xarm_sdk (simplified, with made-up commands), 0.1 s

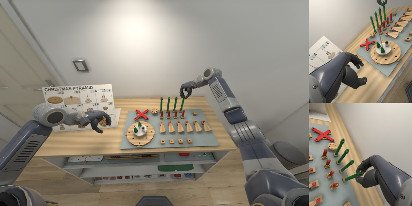R 684 -205 170, 0 0 -100, 77 64 0, 6, tips 15 35 124, 24 57 125, 6 56 125, -10 42 57, -22 41 51. L 434 267 162, -5 -13 -99, -94 35 0, 36, tips 15 -21 124, 24 -72 125, 6 -73 125, -10 -40 66, -21 -39 60. Base. Camera 118 1 621, 74 0 -67, 1 -100 0
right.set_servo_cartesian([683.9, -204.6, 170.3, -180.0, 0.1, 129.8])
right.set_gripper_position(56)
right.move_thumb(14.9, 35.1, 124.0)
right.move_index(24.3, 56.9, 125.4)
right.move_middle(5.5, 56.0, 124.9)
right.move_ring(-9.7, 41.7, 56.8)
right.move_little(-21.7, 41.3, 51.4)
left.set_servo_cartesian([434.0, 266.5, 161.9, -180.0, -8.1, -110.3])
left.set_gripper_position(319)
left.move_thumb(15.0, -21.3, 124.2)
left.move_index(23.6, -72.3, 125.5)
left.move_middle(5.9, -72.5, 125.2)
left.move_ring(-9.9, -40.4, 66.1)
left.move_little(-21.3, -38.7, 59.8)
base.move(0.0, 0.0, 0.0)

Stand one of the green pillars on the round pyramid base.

right.set_servo_cartesian([683.3, -204.2, 180.6, -180.0, 0.1, 129.8])
right.set_gripper_position(0)
right.move_thumb(16.8, 50.6, 118.2)
right.move_index(21.8, 47.6, 122.0)
right.move_middle(5.5, 49.6, 121.5)
right.move_ring(-10.7, 42.6, 55.9)
right.move_little(-21.7, 42.2, 50.5)
left.set_servo_cartesian([434.0, 266.5, 161.9, -180.0, -8.0, -110.2])
left.set_gripper_position(320)
left.move_thumb(15.2, -20.7, 124.2)
left.move_index(23.6, -72.4, 125.5)
left.move_middle(5.8, -71.7, 125.1)
left.move_ring(-9.9, -40.4, 65.9)
left.move_little(-21.0, -38.9, 59.2)
